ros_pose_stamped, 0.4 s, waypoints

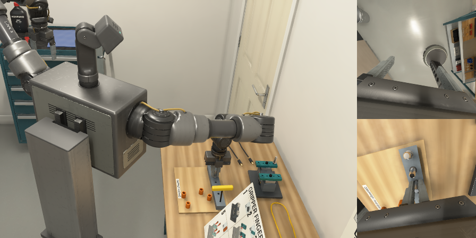R 450 -346 53, 0 0 -100, 56 -83 0, 11. L 346 530 445, 0 0 -100, 0 -100 0, 110. Base. Camera -740 -729 1201, 74 37 -57, 48 -87 6
right_pose: {position: {x: 0.4502, y: -0.3464, z: 0.0526}, orientation: {x: 0.956, y: 0.295, z: -0.001, w: 0.000}}
right_gripper: {position: 0.0107}
left_pose: {position: {x: 0.3457, y: 0.5302, z: 0.4451}, orientation: {x: 1.000, y: 0.000, z: 0.000, w: 0.000}}
left_gripper: {position: 0.1100}
base: {forward: 0.0000, left: 0.0000, turn_left: 0.000}

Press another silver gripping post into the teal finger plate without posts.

right_pose: {position: {x: 0.4525, y: -0.3530, z: 0.0919}, orientation: {x: 0.956, y: 0.294, z: -0.001, w: 0.000}}
right_gripper: {position: 0.0000}
